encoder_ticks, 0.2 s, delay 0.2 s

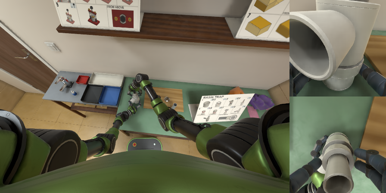R joints -26 23 70 38 -81 106, 542 77 942, 0 -1 -100, 14 -99 1, 54, tips 0 -36 145, 12 35 146, -12 35 147. L joints -3 1 44 110 -56 -38, 538 80 826, 94 -26 -24, -26 -96 0, 53, tips 0 36 145, 12 -36 146, -12 -32 146. Torso joints 778. Base. Camera 97 -1 1764, 46 -1 -89, -2 -100 0
1752,2304,2848,2478,1128,3248,54,0,-36,145,12,35,146,-12,35,147,2009,2064,2552,3301,1407,1615,53,0,36,145,12,-36,146,-12,-32,146,778,0,0,2048

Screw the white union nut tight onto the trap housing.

1756,2373,2741,2501,961,2985,55,0,-36,146,12,36,146,-12,36,147,2009,2063,2554,3301,1407,1615,38,0,11,138,12,-15,142,-12,-12,141,778,0,0,2048
